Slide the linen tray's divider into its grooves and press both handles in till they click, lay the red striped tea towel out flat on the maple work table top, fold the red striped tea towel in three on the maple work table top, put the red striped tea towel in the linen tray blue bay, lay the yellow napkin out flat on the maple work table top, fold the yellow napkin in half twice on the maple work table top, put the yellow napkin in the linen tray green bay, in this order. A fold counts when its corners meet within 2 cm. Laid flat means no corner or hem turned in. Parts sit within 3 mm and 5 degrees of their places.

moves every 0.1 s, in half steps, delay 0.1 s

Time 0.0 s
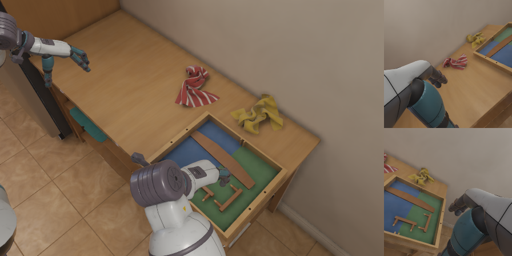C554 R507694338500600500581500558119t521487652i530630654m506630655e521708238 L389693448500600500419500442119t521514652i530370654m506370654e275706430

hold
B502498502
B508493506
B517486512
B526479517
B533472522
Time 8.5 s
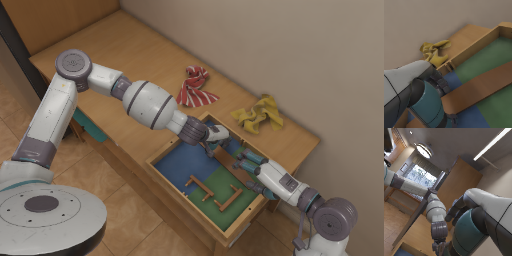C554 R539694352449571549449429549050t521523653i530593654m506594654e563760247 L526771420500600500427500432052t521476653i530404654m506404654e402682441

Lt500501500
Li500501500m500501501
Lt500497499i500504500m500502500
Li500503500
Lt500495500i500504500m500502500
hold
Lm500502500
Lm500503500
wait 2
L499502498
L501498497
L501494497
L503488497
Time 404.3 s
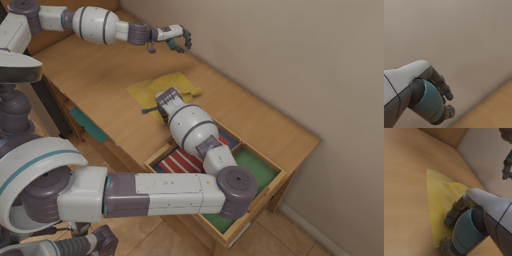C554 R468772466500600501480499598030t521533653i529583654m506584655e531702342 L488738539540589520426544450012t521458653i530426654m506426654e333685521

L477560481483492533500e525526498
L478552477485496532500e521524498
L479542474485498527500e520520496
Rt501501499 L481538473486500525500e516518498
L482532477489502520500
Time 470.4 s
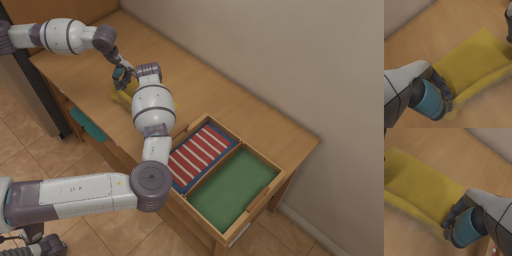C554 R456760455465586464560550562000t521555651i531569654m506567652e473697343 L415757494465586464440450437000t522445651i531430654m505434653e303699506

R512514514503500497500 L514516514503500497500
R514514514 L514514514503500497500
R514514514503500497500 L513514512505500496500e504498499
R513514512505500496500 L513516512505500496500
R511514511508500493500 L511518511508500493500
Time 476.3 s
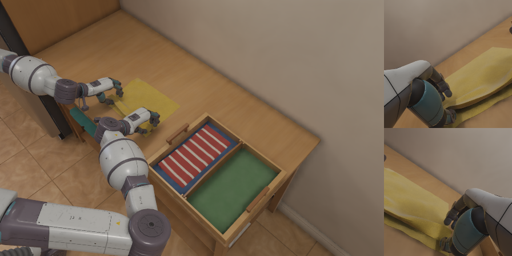C554 R451770448524594526565465567029t521534653i530583654m506583655e472713313 L408770489524594525435535432030t521467653i530417654m506416655e271715502

hold
hold
R502508499t500495501i500502500m500502500 L501506502502500499500t500504501i500498501m500498500
R499508498501500497500t500491501i500505500m500505500 L498506501503500497500t500508501i500494501m500495500
R496506495505500496500t500486501i500509500m500508500 L495504498505500496500t500513501i500491500m500492500
R493504492506500493500t500482500i500508500m500508499 L493502494507500495500t500516501m500492500
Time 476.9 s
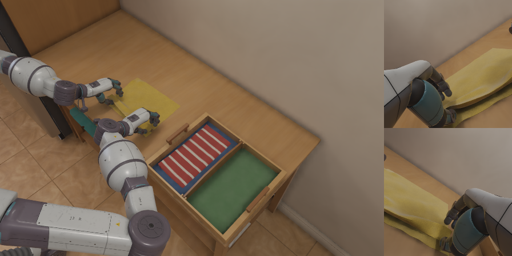C554 R451770448526593527564462567034t521533653i530588654m506588655e472713312 L408770489526593527436538433036t522468653i530412655m506412655e270716502

R492504490508500493500t500481500m500505500 L491500493508500493500t500517501
R492504490506500493500t500482500e497506493 L490502491508500493500t500516500i500498500
R491506488506500493500t500485501 L487504490507500495500t500513500
R488506487t500486501 L487506488t499512500
R488508486 L485506489502500499500t499510500e491500499
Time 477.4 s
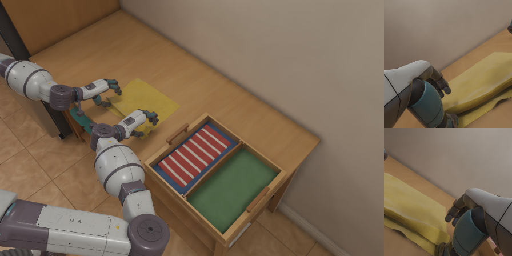C554 R449768446531589533562455565051t522522652i530593654m506593655e471715310 L406768487531589532438545435051t522478653i530407655m506406655e267718501

R487510484t500489501 L484506487
R484510483 L483508485
R484510483 L483510485500500500500t499507501
R484510483t499491501e497502493 L483508485
R484510483 L481508486t499507501
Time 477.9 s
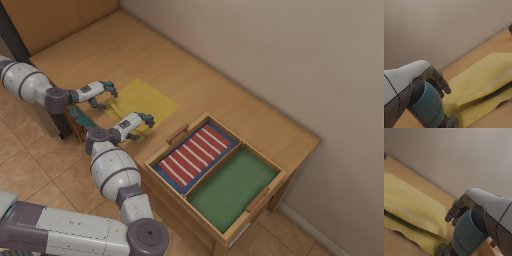C554 R446768442531589533562455565052t522521653i530593654m506593655e471716308 L402768484532589533438545436052t522479653i530407655m506406655e265718501

R484510483t499491502 L481508486t499507501
R484510483500500500500 L482508488t499506501
R484510483t499491501 L484508487
R487512484 L486508486
R490512487t500491500 L489510489t499507501
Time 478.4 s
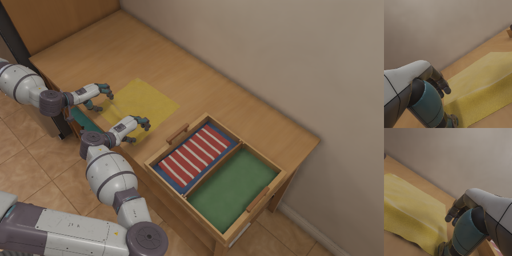C554 R442768438531589533562455564050t521523654i530593654m506593655e470716305 L397768480532589533438546436051t521478653i530407655m506406655e262718500

R494512491e501500502 L491510493e498498501
R497510497
L497508499
Lt499509500
hold
hold
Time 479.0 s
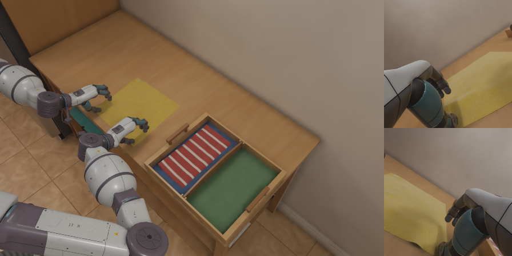C554 R441768437531589533562455564049t521523654i530593654m506593655e470716305 L396768479532589532438545436049t521476653i530407655m506406655e262718500

Rt499489500 Lt499509500
Lt499509500
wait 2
R499506498 L498504501
R500502500 L499500503t499509501
R501494502t500491501 L500492504
R504486505498500501500t500491500i500503500m500503500 L503484507499500503500t500509500i500497500m500498500
R510480513493500505500t501490500i500507500m500507500 L510478515494498507500t500510500i500494500m500494500
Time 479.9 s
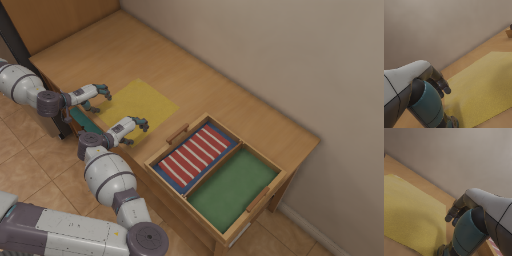C554 R441767437531589533562455565058t521515654i530593654m506593655e470715305 L396767479531589532438545436057t520484654i530407655m506406655e261717500

R519476525488498509500t501498499i500507500 L519474525491498510500t501502500i500493500m500494500
R528474538486498512500t501503500e515464531 L528474536486498514500t501497500
R533474545483498516500t500506500 L533476545483498516500e531460518
R535472549481498518500t500505500 L535474550479496517500
R534472547480496519500 L535474549479496517500t500498500
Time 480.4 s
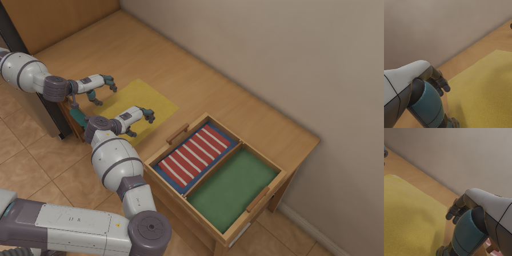C554 R446762444522595522565469570066t522514653i530600654m506600655e473709311 L402762487521595523436531430065t521486653i530400655m506400655e266711503

R533472545481496518500 L536472546481498516500
R532474541483496516500e507464540 L533474540483498516500
R526480533487498512500 L528478532486498512500
R518486523493498509500 L517486521490498508500
R508494510496500506500 L506494510
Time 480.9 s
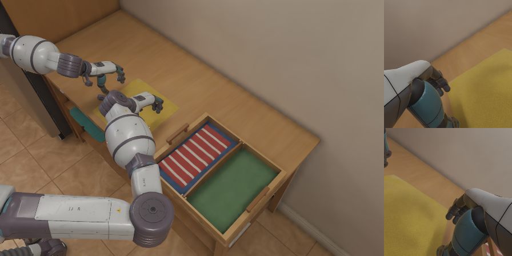C554 R453756454508599509566488574064t522516653i530600654m506600655e475700321 L409756496508599509434512425064t521484654i530400655m506400655e275704506

R501496504
hold
hold
hold
hold
hold
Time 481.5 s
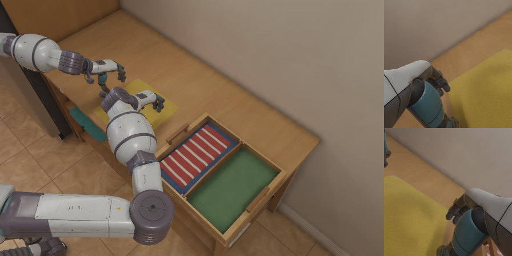C554 R454755455506600508566490575064t522516653i530600654m506600655e475700322 L410755497507599508434511425064t521484654i530400655m506400655e276703506

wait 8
R503510501 L503508501499500503500
R504520505498500501500 L504520500497500503500
R505536507495502504500 L508536503495502504500e508506499
R504546509494502507500 L507546506493502505500
R504554509494502507500e496514517 L507550506493502505500
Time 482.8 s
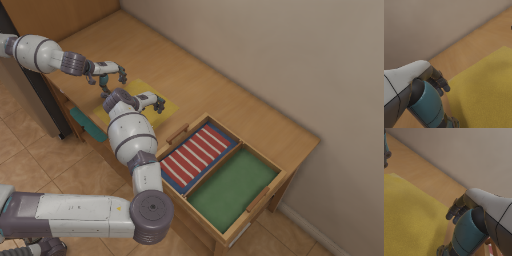C554 R454760455505600506567493574064t522516653i530600654m506600655e474702324 L411760497505600506434507426064t521484654i530400655m506400655e278704506

R506550510493502505500 L507550501495502504500
R506540509 L504542500497502503500
R502530506 L502532499
R501524502500500500500 L500524500
R500520500 L499520498e502502499
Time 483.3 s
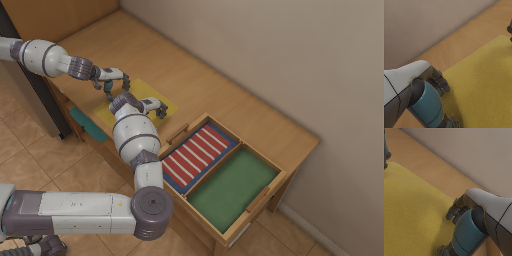C554 R455770457502600502567498574064t522516653i530600654m506600655e474705327 L412770498502600502433503426064t521484654i530400655m506400655e280708505

R500516500 L500514500
R500512500 L501510502
hold
R502512499
hold
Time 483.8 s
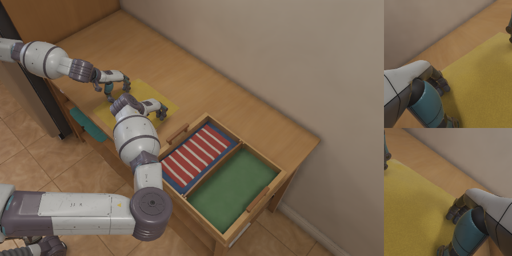C554 R455772457501600501567498574064t521516653i530600654m506600655e473706327 L411772497502600502433503426064t521484653i530400655m506400655e280708505

hold
Rt500501500i500499500m500499500 Lm500501500
R502512499t501507500i500495500m500497499 Lt501495500i500503500m500502500
R502512499503500497500t501516499i500489499m500494499 L501510502t501488499i500508499m500505499
Rt502527496i500483498m500491498 Lt501485498i500509499m500505499
R503512501t503532494i500482497m501490498 Lt502479497i500513499m500508499
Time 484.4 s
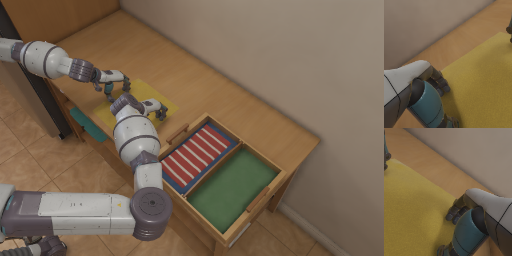C554 R455772457501600501567498574058t521518653i530595654m506597654e473706327 L411772497502600501433502426060t521482653i530403654m506402655e280708505

Rt502523495m500490499 Lt501482497i500511499m500508499
Rt500507499i500495500 L500508504t501489498m500507499
Rt499496502i500500501m500496501 Lt500495500i500505500m500506500
Rt499491503i500504502m500499501 Lt500501501i500502500
R499506498t499487504i500507502m500502501 L500506500t499503502i500500501
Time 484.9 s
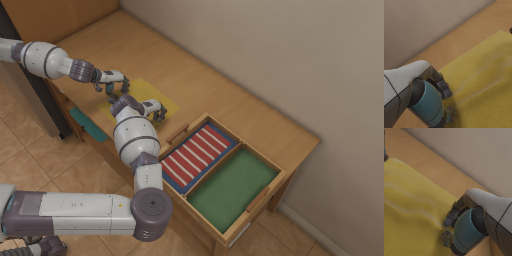C554 R455773458502600503567497574016t523545649i530578652m506585653e473707327 L412773498502600502433503426026t523461650i530417653m506413653e280709505

R499506498500500500500t499484504i500509502m500504501 Lm500502500
R500508500t499486504i500506502m500501501 Lt499504501
Rt499486503i500503501 Lt499505501i500499500
Rt499486502 L500508500502500499500t499507502i500498501m500499501
Rt499485502i500499500 Lt499509502i500497501m500498501
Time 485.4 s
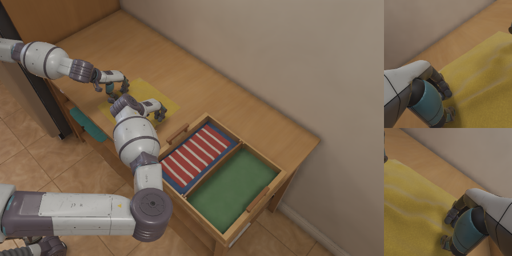C554 R455772458502600503567496574029t522538652i530587655m506587654e473707327 L412773498502600502433503426024t522461651i530417654m506416654e280709505

Rt499484503 Lt499509502
Rt499485503 Lt499510502
Rt499486502 Lt499511502m500499500
Rt499487502 Lt499512502
Lt499512502
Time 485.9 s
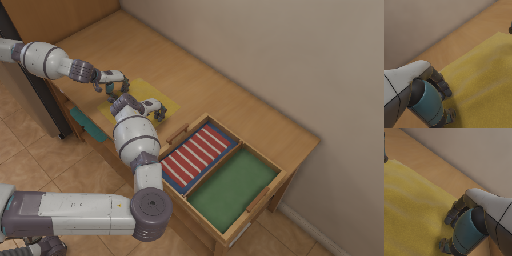C554 R455772458502600503567497574035t522530653i530586655m506586654e473707327 L412772498503600503433504426031t522466652i530414655m506414654e280709505

Lt499511502
Rt499489501 Lt499510502
Lt499510502
hold
Lt500508501
Rt499491500
Rt499492500
Rt499493500
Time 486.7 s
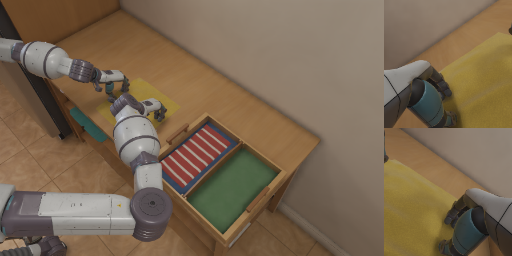C554 R455772458502600503567497574039t521527653i530586655m506586654e473707327 L412772498503600503433504426037t521471654i530414655m506414654e280709505

hold
Rt499495501 Lt500506501
hold
Rt499496501
R501510497 L497510499t501505500
R501506497t499496501 L497506499
R501500497t499497501 L498500501
R501494497t499494501i500504500m500503500 L498494501t500506500i500497500m500498500
R501490497t499490500i500507500m500507500 L501490502500500500500t500508500i500494500m500494500
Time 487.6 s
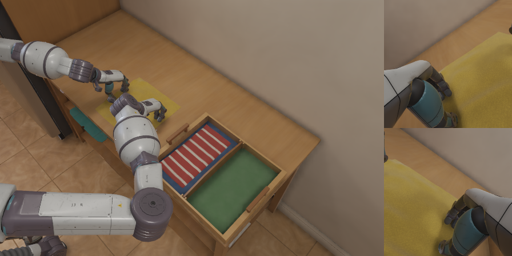C554 R455772457502600502567497574040t521526654i530586655m506586654e473707327 L412772498502600503433503426041t522475654i530414655m506414654e280709505

R502488499t500491499i500510500m500510500 L503490501i500491500m500491500
R503492501t501493499i500511500m500511500 L504494505t500506500i500489500m500489500
Rt501494499i500511500m500511500 L503498507t500506500i500489500m500489500
R501498504t501494500i500510500m500510500 L504500509498500501500t500508500i500489500m500489500
R501498504 L503500507
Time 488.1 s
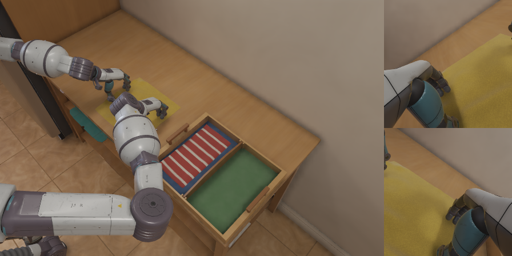C554 R456770458502600503567496574066t521514653i530601655m506601654e474706326 L412770499502600502433503426064t521485654i530400655m506400655e280708505

R501496504498500501500t500497500 L502498506
R503498501 L502500506
R503498501e501490504 L504500505
R504498500 L504504505499500503500
R505496502 L503506503
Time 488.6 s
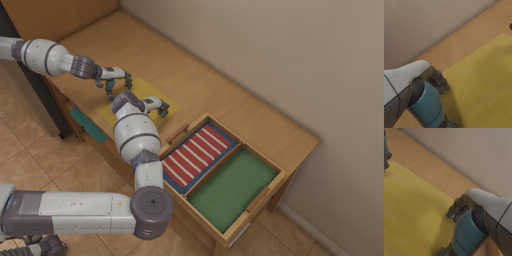C554 R456769458502600502567497574075t521511653i530606655m506606654e474705327 L413770500502600502433502426075t521490654i530395655m506394654e281708505

L503512501
R503496501 L500514500
R501496502498500501500 L498514501
L498510501
R501500502 L500508500
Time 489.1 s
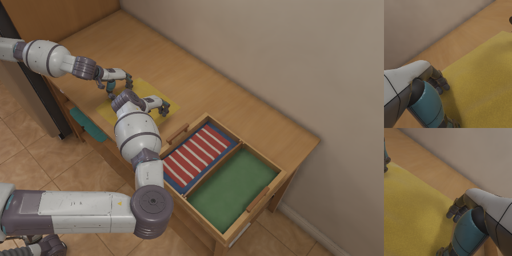C554 R457768458502600501567498574075t521511653i530606655m506606654e474704327 L413772501501600501433501426075t522490653i530395655m506394654e281709505

hold
L500508500
hold
hold
L497508499t500498500i500501500m500502500
L497510497501500497500t500495500
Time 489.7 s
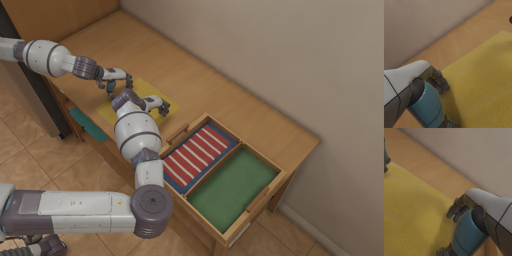C554 R457768459502600501567498574075t521511653i530606655m506606654e474704328 L413772501500600501433501426075t521490653i530395655m506394654e282709505

Lt501487499i500507499m500504499
Lt501478498i500512499m500506499
Lt502476498i500514499m500508499
L501508502t501483498m500508499
L501508502t500512501i500494500m500499501
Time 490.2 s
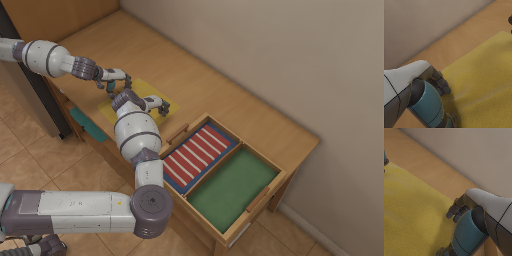C554 R457768458502600501567498574075t521511653i530606655m506606654e474704328 L413772500501600500433501426046t522471652i530408654m506402653e281709505

Lt499520502i500490501
Lt499524502i500489501
Lt499519500i500497500
Lt500514500
L497510499502500499500t500501500i500502500m500501500
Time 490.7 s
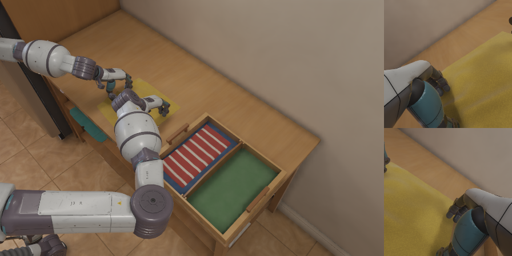C554 R457768459502600501567498574075t521511653i530606655m506606654e474704328 L413772500501600501433501426071t521491653i530399654m506400654e281709505

Lt501494500
Lt501483500i500506500m500503500
Lt502475498i500511499m500506499
Lt502472497i500514498m500508498
Lt502475496i500513498m500509498
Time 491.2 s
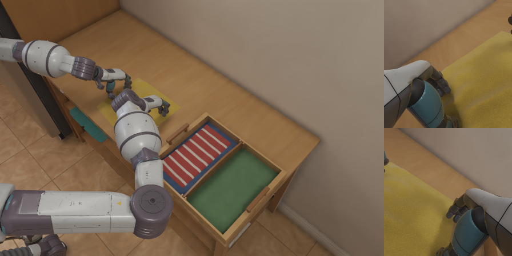C554 R457768458502600501567498574075t521511653i530606655m506606654e474704328 L413772500501600501433501426051t521477653i530408654m506404654e281709505

L501508502t501486498i500509499m500508499
Lt500497500i500503500m500506500
Lt499504502m500504501
Lt499506502i500499501
Lt499507502
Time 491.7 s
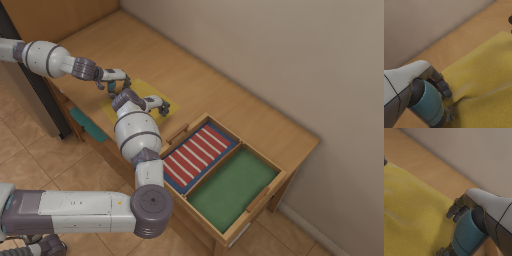C554 R457768459502600501567498574075t521511653i530606655m506606654e474704328 L413773500502600501433502426024t522460650i530417653m506414653e281709505

Lt499509502i500497501m500499501
Lt499513502i500493501m500495501
Lt499515502i500490501m500492501
Lt499515502
Lt500514502
Lt500513502
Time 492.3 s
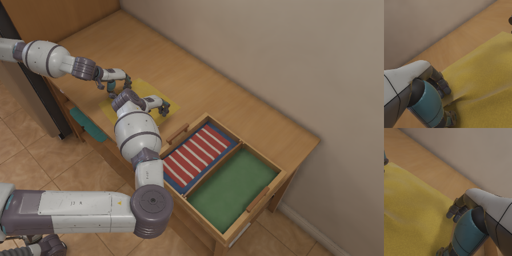C554 R457768459502600501567498574075t521511653i530606655m506606654e474704328 L413772500502600501433502426043t521471652i530407655m506407655e281709505

Lt500512501
Lt500509501i500502500m500501500
hold
L497510499502500499500t500501501m500502500
Lt500498500i500501500m500501500
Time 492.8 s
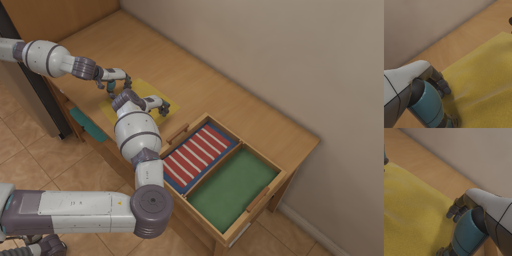C554 R457768459502600501567498574075t521511653i530606655m506606654e474704328 L413772500502600501433502426050t521479653i530408655m506408655e281709505

Lt501490499i500505499m500503499
Lt501483497i500510498m500505498
Lt502481497i500511498m500506499
Lt501486498
Lt500509502i500493502m500497502
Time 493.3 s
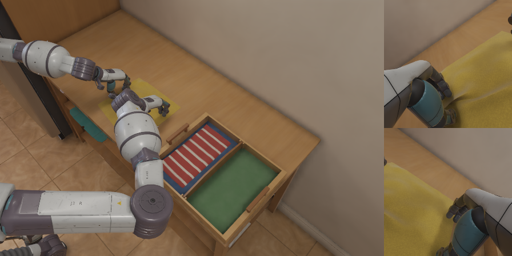C554 R457768459502600501567498574075t521511653i530606655m506606654e474704328 L413773500502600501433502426024t522462651i530420653m506414653e281709505

Lt499515503m500496501
Lt499518503
Lt499517502
Lt499514501
Lt499512501
